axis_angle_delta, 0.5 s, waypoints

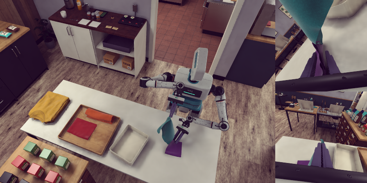R 476 -90 407, 88 0 -47, 0 -100 0, 2. L 500 0 48, 88 -29 -38, -46 -70 -54, 30. Base. Camera 1346 -31 1721, -59 -24 -77, -37 93 -1

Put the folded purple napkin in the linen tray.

right position: 0.0 0.0 0.0; gripper: 0.1
left position: 0.0 0.0 0.0; rotation: 0.63 -0.40 0.67 0.1; gripper: 1.8
base: 0.0 0.0 0.0
